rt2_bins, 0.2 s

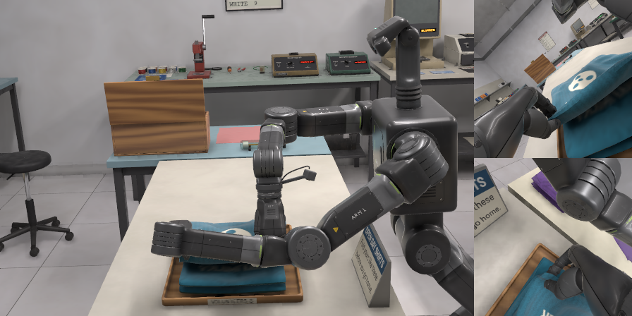R 362 181 110, 2 -37 -93, -6 93 -37, 3, tips 16 32 125, 21 50 126, 8 50 126, -13 49 122, -28 49 109. L 591 194 109, 3 -47 -88, -6 88 -47, 3, tips 16 -38 125, 20 -56 127, 3 -55 126, -13 -47 122, -28 -49 109. Base. Camera 335 1545 783, 8 -95 -30, -100 -7 -4

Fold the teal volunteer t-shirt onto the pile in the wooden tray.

0 128 130 124 126 129 128 255 128 128 128 128 128 128 128 128 128 128 128 128 128 128 128 128 130 125 128 128 128 255 128 128 128 128 128 128 128 128 128 128 128 128 128 128 128 128 128 128
